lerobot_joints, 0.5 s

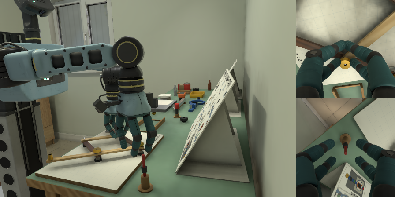R joints 87 42 -81 52 -97 94 56, 599 -374 113, 0 0 -100, -70 71 0, 35, tips 19 -26 131, 19 26 131, -19 26 131, -19 -27 131. L joints 83 -8 -92 65 -96 85 -129, 451 -115 42, 0 -1 -100, -93 37 0, 0, tips 19 3 130, 19 -6 131, -19 -16 130, -19 15 130. Torso joints 629. Base. Camera 743 -838 326, -22 96 -20, 98 21 -5
{"right_j1.pos": 86.7, "right_j2.pos": 41.7, "right_j3.pos": -80.6, "right_j4.pos": 52.4, "right_j5.pos": -96.7, "right_j6.pos": 94.2, "right_j7.pos": 55.6, "right_grip.pos": 32, "right_thumb_x.pos": 18.5, "right_thumb_y.pos": -26.1, "right_thumb_z.pos": 130.8, "right_index_x.pos": 18.6, "right_index_y.pos": 25.6, "right_index_z.pos": 130.9, "right_middle_x.pos": -18.6, "right_middle_y.pos": 26.1, "right_middle_z.pos": 130.7, "right_ring_x.pos": -18.6, "right_ring_y.pos": -26.7, "right_ring_z.pos": 130.9, "left_j1.pos": 82.7, "left_j2.pos": -7.7, "left_j3.pos": -92.4, "left_j4.pos": 65.2, "left_j5.pos": -95.8, "left_j6.pos": 85.1, "left_j7.pos": -128.6, "left_grip.pos": 0, "left_thumb_x.pos": 18.6, "left_thumb_y.pos": 3.1, "left_thumb_z.pos": 130.0, "left_index_x.pos": 18.6, "left_index_y.pos": -6.5, "left_index_z.pos": 130.5, "left_middle_x.pos": -18.6, "left_middle_y.pos": -16.2, "left_middle_z.pos": 129.8, "left_ring_x.pos": -18.6, "left_ring_y.pos": 14.7, "left_ring_z.pos": 129.6, "t1.pos": 629.1, "forward.pos": 0.0, "left.pos": 0.0, "turn_left.pos": 0.0}

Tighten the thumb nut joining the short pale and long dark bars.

{"right_j1.pos": 86.8, "right_j2.pos": 41.5, "right_j3.pos": -80.6, "right_j4.pos": 52.2, "right_j5.pos": -96.7, "right_j6.pos": 94.2, "right_j7.pos": 55.6, "right_grip.pos": 32, "right_thumb_x.pos": 18.5, "right_thumb_y.pos": -26.1, "right_thumb_z.pos": 130.7, "right_index_x.pos": 18.6, "right_index_y.pos": 25.6, "right_index_z.pos": 130.8, "right_middle_x.pos": -18.6, "right_middle_y.pos": 26.1, "right_middle_z.pos": 130.7, "right_ring_x.pos": -18.6, "right_ring_y.pos": -26.7, "right_ring_z.pos": 130.8, "left_j1.pos": 82.7, "left_j2.pos": -7.1, "left_j3.pos": -92.7, "left_j4.pos": 66.1, "left_j5.pos": -95.6, "left_j6.pos": 85.0, "left_j7.pos": -135.7, "left_grip.pos": 0, "left_thumb_x.pos": 18.6, "left_thumb_y.pos": -17.7, "left_thumb_z.pos": 117.6, "left_index_x.pos": 18.6, "left_index_y.pos": 25.0, "left_index_z.pos": 108.9, "left_middle_x.pos": -18.6, "left_middle_y.pos": 13.5, "left_middle_z.pos": 113.3, "left_ring_x.pos": -18.6, "left_ring_y.pos": -14.6, "left_ring_z.pos": 113.2, "t1.pos": 629.1, "forward.pos": -0.1, "left.pos": 0.0, "turn_left.pos": 0.0}
